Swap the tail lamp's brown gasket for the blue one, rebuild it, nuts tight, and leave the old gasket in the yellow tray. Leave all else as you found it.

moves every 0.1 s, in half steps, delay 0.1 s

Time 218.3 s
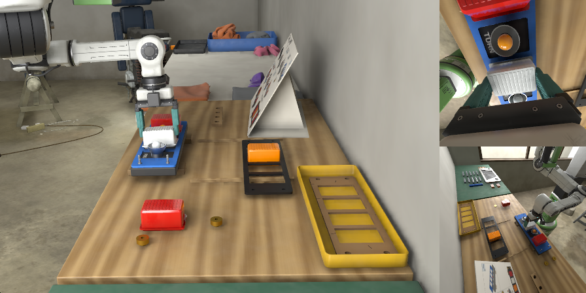C521 R456618583504600494600496499085e372560590

R503506497509500506500
R503508497507500506500
hold
hold
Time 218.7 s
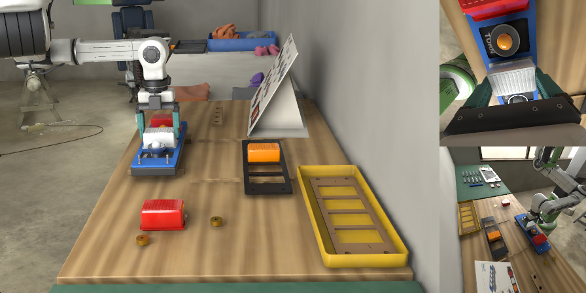C521 R457620582500600500600500499085e375559592

hold
R500502500500500500514
hold
hold
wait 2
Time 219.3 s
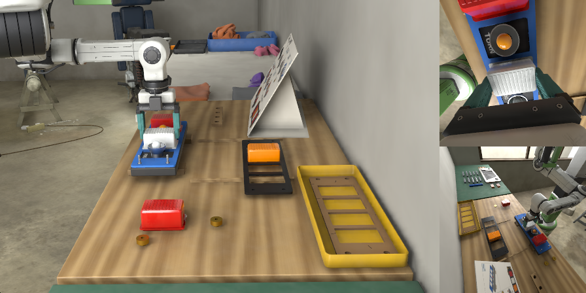C521 R457620582500600500600500499091e375559592

hold
R498484500e499484504
R498460500
R502444492
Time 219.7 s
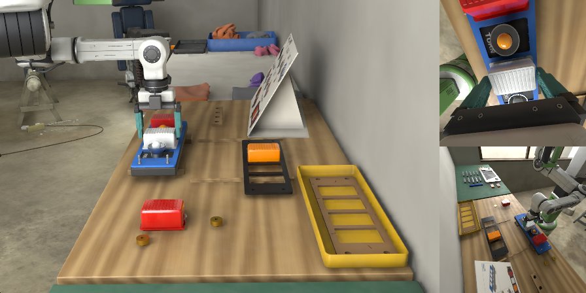C521 R456615582500600500600500499094e374556592

R503444478
R505456454
R510470422
R513482400
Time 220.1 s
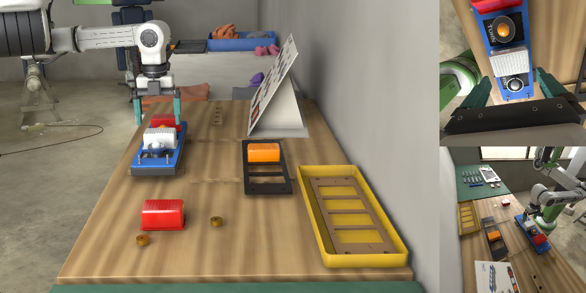C521 R458606570500600500600500499094e378553594

R513492392
R513498392e570512508
R513500392e581512507
R513500392
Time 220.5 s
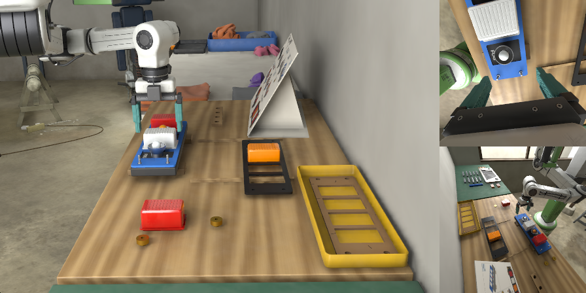C521 R461606547500600501600500499094e393556596

R514500390e607500501
R514500390e617482499
R511500392
R513500392
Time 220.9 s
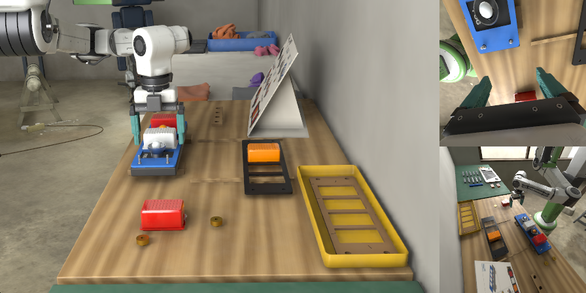C521 R464606527500600501600500499094e417555595

R513500392e635502460
R513502392e637486452
R513508394e630496436
R512526398e612524426
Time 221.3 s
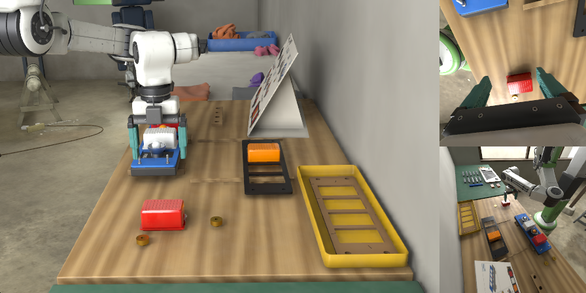C521 R466607504500600501600500499094e446555584

R511548408
R508560430
R504560458
R501546480
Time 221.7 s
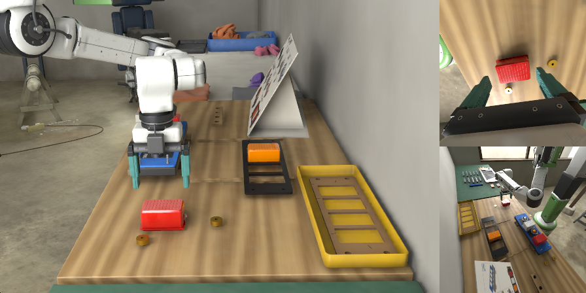C521 R468618489500600501600500499094e459564571

R499522494
R500504500
hold
hold
R500520500500500502500
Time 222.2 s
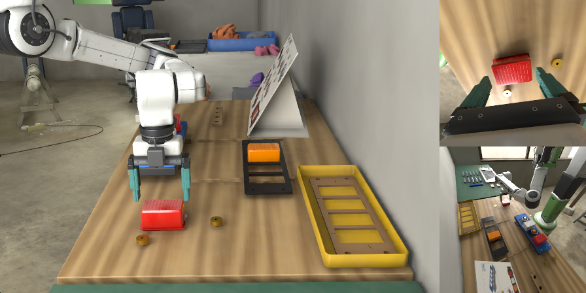C521 R468621488500600500600500499094e459566570

R500538500
R500540500
R500530500
R500516500
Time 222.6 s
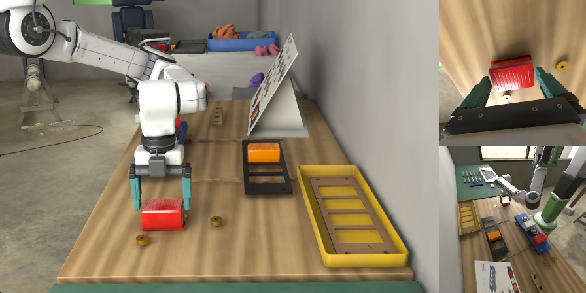C521 R468628489499600500600501499094e457569570

hold
R498500500
R498500500500500500460
R500500500500500500460
R500498500500500500460
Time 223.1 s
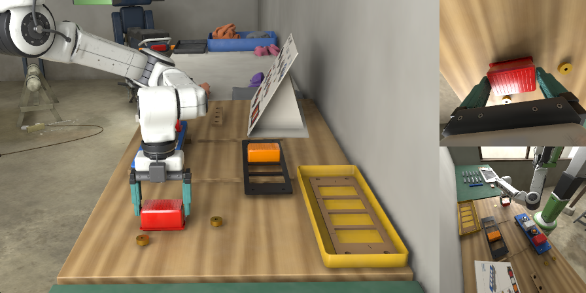C521 R468630489500600500600500499094e457570570

hold
R500500500500500500460
R500500500500500500490
R500498500500500500490
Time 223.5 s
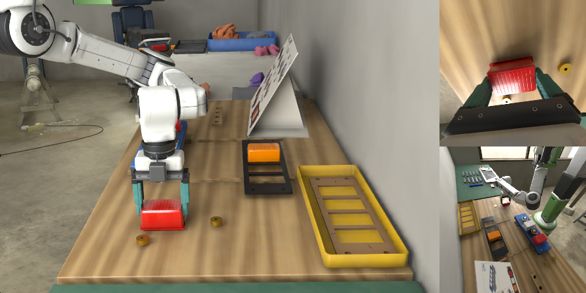C521 R468629489499600500600501499085e457570570

R500490500500500500490
R500478500
R500466500
R500460500
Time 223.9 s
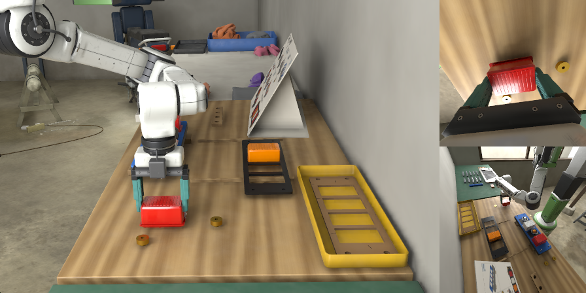C521 R468625488500600500600500499085e457568570

R500472500
hold
hold
hold
R499474506
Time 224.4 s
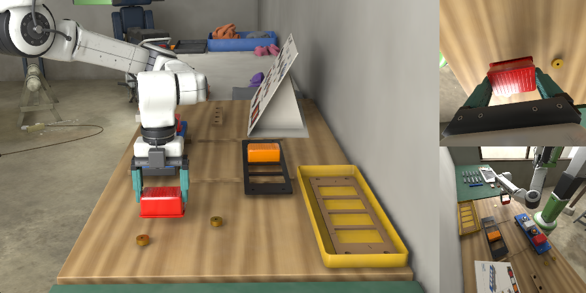C521 R468622489500600500600500499085e458566570

R497444512502500499500
R495424530504500499500
R491418547504500499500e491418537
R488426569504500501500e466398556
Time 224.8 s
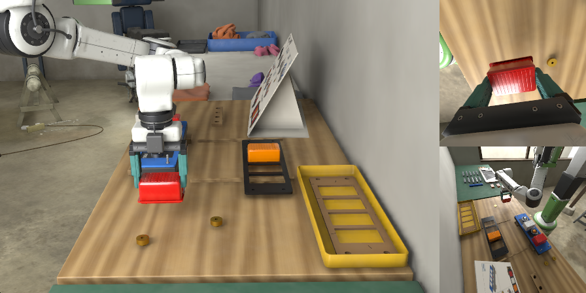C521 R468610493500600502600500499085e458556575

R487442583504500501500e431436568
R486466595504500501500e399478571
R484482601504500501500e383486567
R484494603504500499500e377470559
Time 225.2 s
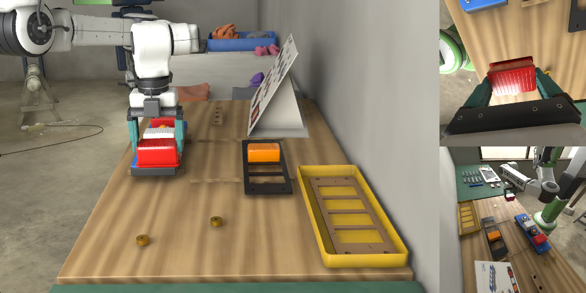C521 R465600511500600504600500499085e439546589

R483498605504500499500e374462548
R481500605504500499500e370464539
R481498605504500501500
R483498605504500501500
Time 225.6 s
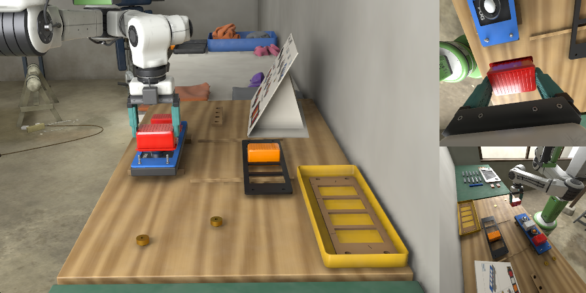C521 R461599533500600507600500498085e411540598

R483500605506500499500
R484508603
R485516597504500499500
R489530573504498499500
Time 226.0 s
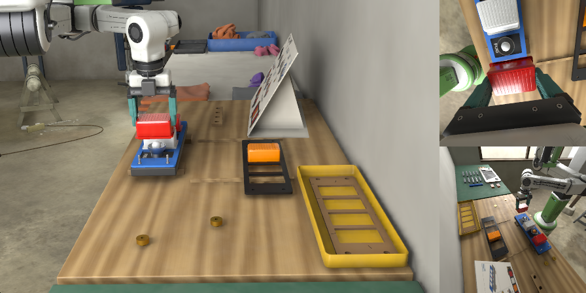C521 R458600555500600510600500498085e389538598

R492538543
R498538518502500500500
R499530506
R500516500e502502500
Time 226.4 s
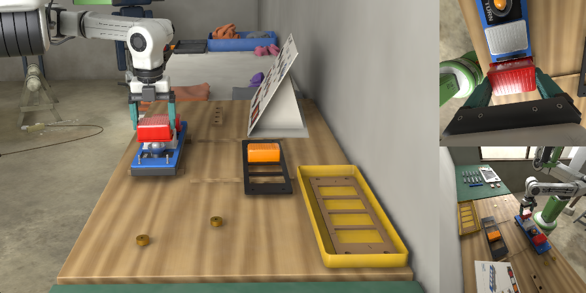C521 R456608564500599511600500499085e385542597

R500504500
hold
hold
hold
R500504498
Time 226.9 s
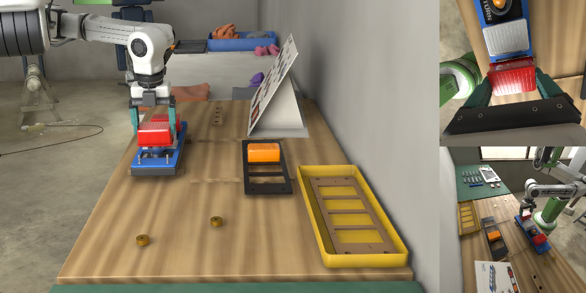C521 R456609564500599512600500499085e385541597

R500510498502500500500
R500512500
R500508500500500498500
R500506502
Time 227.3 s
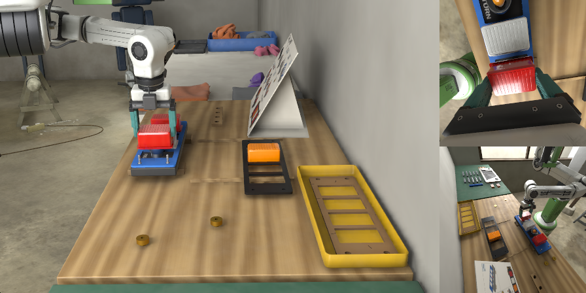C521 R456612563500599512600500499085e385542597

R499506504
R499510504499500498500
R500512502
R500514502497500495500
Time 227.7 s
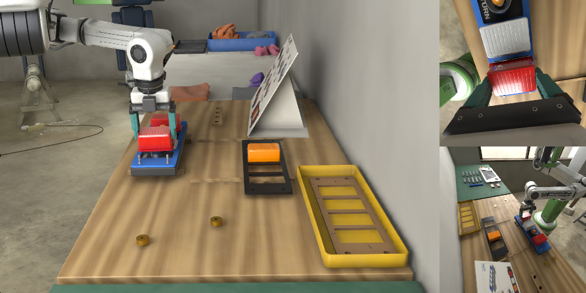C521 R456614564502599511600498499085e383544597

R501516502497500495500
R500516502497500495500
R500514502497500497500
R500510502
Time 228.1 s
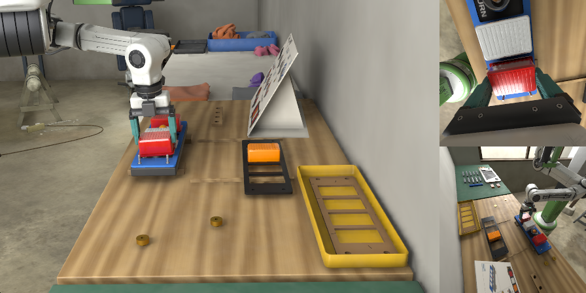C521 R456617565505599509600495499085e380547596

R500506500498500500500
R499504498496500501500
R495502497493500503500
R497502497493500504500
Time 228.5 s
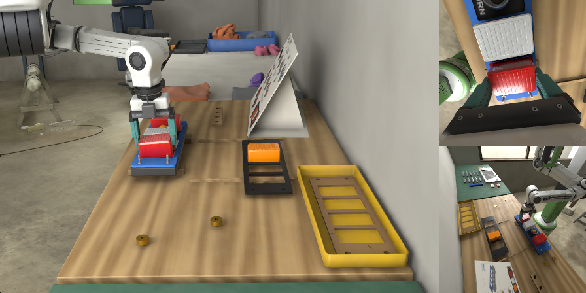C521 R456618564504600506600496499085e379548595

R500504500493500504500
R501506502490500506500
R503508503493500504500
hold
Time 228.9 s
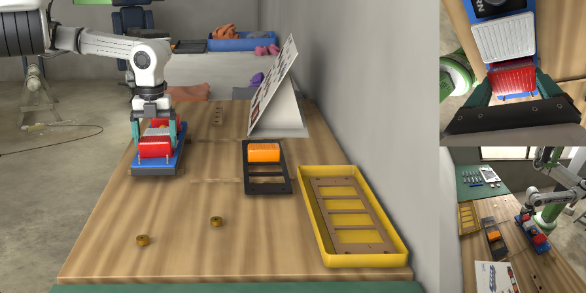C521 R456619565500600500600500499085e380549596

hold
hold
R502504500500500498514
hold
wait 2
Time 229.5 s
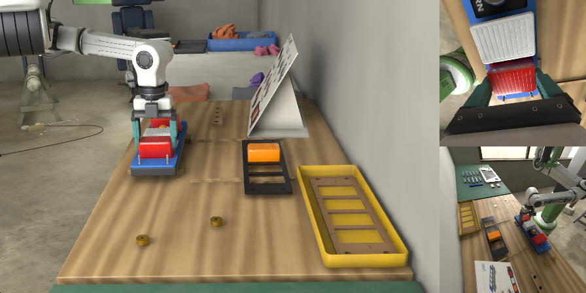C521 R456619565499600500600501499086e381549596

hold
hold
R500494500
R500472500
